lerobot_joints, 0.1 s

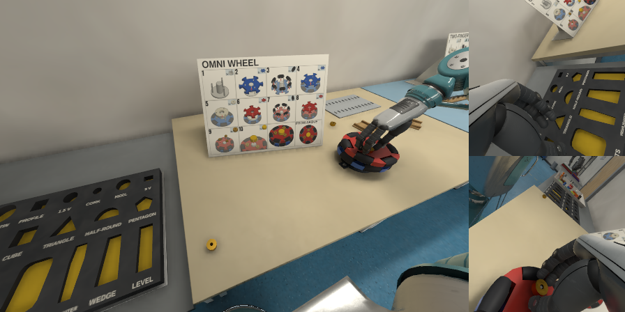R joints 104 97 -79 84 129 -100 -84, 365 -522 86, 0 4 -100, 20 98 4, 25, tips 15 26 124, 24 66 125, 6 67 126. L joints -28 79 83 130 111 -88 1, 363 361 173, 0 0 -100, -82 58 0, 31, tips 15 -24 125, 24 -70 126, 6 -70 125. Torso joints 176. Base. Head -23 44. Camera 203 -31 382, 66 -27 -70, -38 -92 0
{"right_j1.pos": 104.4, "right_j2.pos": 97.4, "right_j3.pos": -79.4, "right_j4.pos": 84.2, "right_j5.pos": 128.6, "right_j6.pos": -99.5, "right_j7.pos": -84.4, "right_grip.pos": 26, "right_thumb_x.pos": 15.2, "right_thumb_y.pos": 26.4, "right_thumb_z.pos": 124.4, "right_index_x.pos": 23.6, "right_index_y.pos": 66.1, "right_index_z.pos": 124.8, "right_middle_x.pos": 5.9, "right_middle_y.pos": 66.9, "right_middle_z.pos": 125.5, "left_j1.pos": -28.0, "left_j2.pos": 78.8, "left_j3.pos": 83.1, "left_j4.pos": 129.9, "left_j5.pos": 110.9, "left_j6.pos": -88.5, "left_j7.pos": 0.7, "left_grip.pos": 33, "left_thumb_x.pos": 15.0, "left_thumb_y.pos": -23.7, "left_thumb_z.pos": 124.8, "left_index_x.pos": 24.3, "left_index_y.pos": -69.9, "left_index_z.pos": 125.8, "left_middle_x.pos": 6.3, "left_middle_y.pos": -70.1, "left_middle_z.pos": 125.0, "t1.pos": 176.4, "forward.pos": 0.0, "left.pos": 0.0, "turn_left.pos": 0.0, "pan.pos": -22.5, "tilt.pos": 44.3}

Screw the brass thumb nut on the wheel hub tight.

{"right_j1.pos": 104.2, "right_j2.pos": 97.5, "right_j3.pos": -79.5, "right_j4.pos": 84.3, "right_j5.pos": 128.4, "right_j6.pos": -99.3, "right_j7.pos": -84.4, "right_grip.pos": 20, "right_thumb_x.pos": 15.2, "right_thumb_y.pos": 32.4, "right_thumb_z.pos": 124.4, "right_index_x.pos": 23.6, "right_index_y.pos": 63.1, "right_index_z.pos": 125.8, "right_middle_x.pos": 6.0, "right_middle_y.pos": 60.9, "right_middle_z.pos": 125.5, "left_j1.pos": -28.0, "left_j2.pos": 78.8, "left_j3.pos": 83.2, "left_j4.pos": 129.9, "left_j5.pos": 110.9, "left_j6.pos": -88.5, "left_j7.pos": 0.8, "left_grip.pos": 33, "left_thumb_x.pos": 14.9, "left_thumb_y.pos": -23.8, "left_thumb_z.pos": 124.8, "left_index_x.pos": 24.3, "left_index_y.pos": -70.0, "left_index_z.pos": 125.7, "left_middle_x.pos": 6.2, "left_middle_y.pos": -69.2, "left_middle_z.pos": 124.9, "t1.pos": 176.3, "forward.pos": 0.0, "left.pos": 0.1, "turn_left.pos": 0.0, "pan.pos": -22.4, "tilt.pos": 44.3}
